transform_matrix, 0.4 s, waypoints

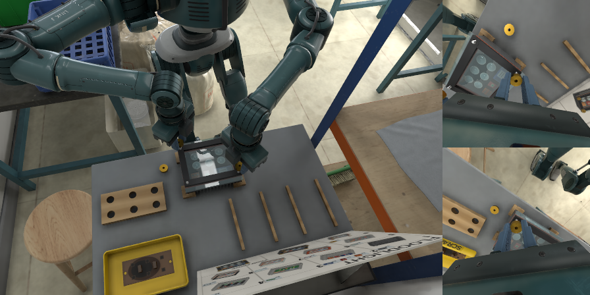R 367 -239 98, 0 1 -100, -55 83 1, 22. L 502 -121 98, 0 0 -100, 97 25 0, 23. Base. Camera 759 -321 738, -44 24 -86, 44 90 3
right matrix: -0.832 -0.555 -0.003 0.367 -0.555 0.832 0.006 -0.239 0.000 0.007 -1.000 0.098; gripper: 0.022
left matrix: -0.254 0.967 -0.004 0.502 0.967 0.254 -0.003 -0.121 -0.002 -0.005 -1.000 0.098; gripper: 0.023
base: 0.000 0.000 0.000

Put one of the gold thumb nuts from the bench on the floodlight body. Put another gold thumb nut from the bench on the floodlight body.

right matrix: -0.832 -0.555 -0.002 0.368 -0.555 0.832 0.006 -0.240 -0.002 0.006 -1.000 0.080; gripper: 0.000
left matrix: -0.254 0.967 -0.003 0.503 0.967 0.254 -0.003 -0.122 -0.002 -0.004 -1.000 0.080; gripper: 0.001
